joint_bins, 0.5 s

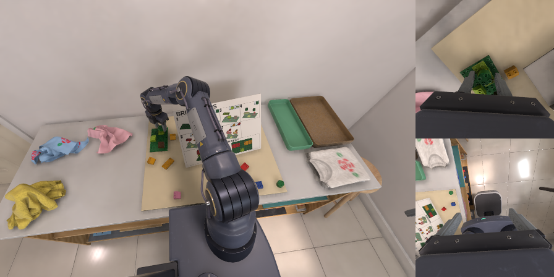R joints -32 28 22 76 -22 94 55, 375 32 485, 0 0 -100, 0 -100 0, 110. L joints 103 60 -32 52 42 59 -82, -195 720 60, -1 0 -100, 79 -61 0, 46. Torso joints 589. Base. Head 82 55. Camera -19 74 831, 8 57 -82, 99 -14 0

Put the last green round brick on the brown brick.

128 128 128 128 128 128 128 255 129 104 128 160 126 126 117 115 128 128 128 128 128 128
